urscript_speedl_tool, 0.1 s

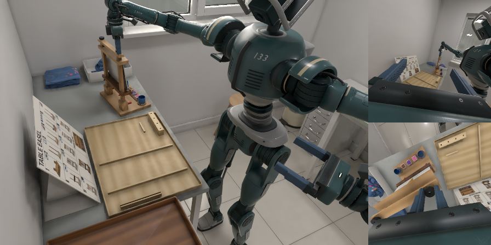R -278 519 1210, 1 100 0, 31 -1 -95, 25. L 280 434 459, -77 -14 62, 63 0 78, 110. Base. Camera 876, 4 61 79, 100 -6 0

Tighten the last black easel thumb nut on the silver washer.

speedl(in_tool([0.000, 0.000, 0.000, 0.00, 0.00, 0.00]), a=5) # right
rq_move(209) # right
speedl(in_tool([0.000, 0.000, 0.000, 0.00, 0.00, 0.00]), a=5) # left
rq_move(0) # left
set_base([0.000, 0.000, 0.00])
